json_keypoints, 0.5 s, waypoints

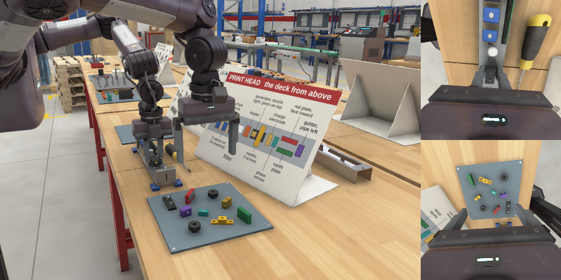R 474 -365 1057, 0 0 -100, -100 0 0, 110. L 423 -47 930, 0 0 -100, 100 0 0, 28. Base. Camera 230 -995 1329, 35 87 -34, 93 -37 0
{"right": {"points": [473.7, -365.2, 1177.0, 538.7, -364.9, 1057.0, 408.7, -365.2, 1057.1]}, "left": {"points": [423.1, -46.7, 1050.0, 447.2, -46.8, 930.0, 399.0, -46.9, 930.0]}, "base": [0.0, 0.0, 0.000]}

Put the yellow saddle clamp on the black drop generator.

{"right": {"points": [481.6, -387.0, 1140.5, 522.3, -367.7, 1020.6, 440.8, -405.9, 1020.5]}, "left": {"points": [428.2, -26.6, 1091.0, 457.5, -27.3, 971.1, 399.3, -27.2, 971.0]}, "base": [0.4, 0.2, 0.000]}
